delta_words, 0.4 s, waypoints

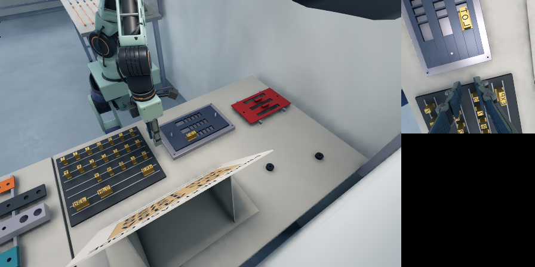R -152 542 449, 0 100 0, 55 0 -84, 28. Base. Camera 618, 1 76 65, 100 -1 0

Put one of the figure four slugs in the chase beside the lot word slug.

R left 96 down 1 near 36 tipaway 0
